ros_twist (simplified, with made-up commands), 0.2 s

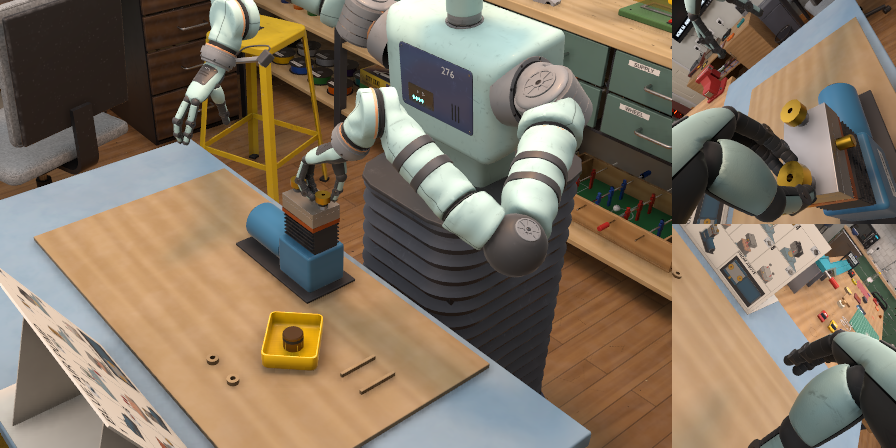R 473 -209 1049, 0 0 -100, 99 17 0, 81, tips 12 -10 103, 18 89 104, 3 89 105. L 400 41 1006, 0 1 -100, -46 89 1, 21, tips 16 -23 104, 17 -56 105, 3 -56 105. Base. Camera 1161 1010 1767, -53 -65 -55, -78 63 1

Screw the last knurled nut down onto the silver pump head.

right_twist: {linear: {x: 0.000, y: 0.000, z: 0.000}, angular: {x: 0.00, y: 0.00, z: 0.00}}
right_gripper: {position: 0.081}
right_thumb: {thumb_x: 0.000, thumb_y: 0.000, thumb_z: 0.000}
right_index: {index_x: 0.000, index_y: 0.000, index_z: 0.000}
right_middle: {middle_x: 0.000, middle_y: 0.000, middle_z: 0.000}
left_twist: {linear: {x: -0.002, y: -0.001, z: -0.002}, angular: {x: 0.03, y: 0.00, z: -2.20}}
left_gripper: {position: 0.006}
left_thumb: {thumb_x: 0.000, thumb_y: 0.000, thumb_z: 0.000}
left_index: {index_x: 0.000, index_y: 0.000, index_z: 0.000}
left_middle: {middle_x: 0.000, middle_y: 0.000, middle_z: 0.000}
cmd_vel: {linear: {x: 0.000, y: 0.000}, angular: {z: 0.00}}
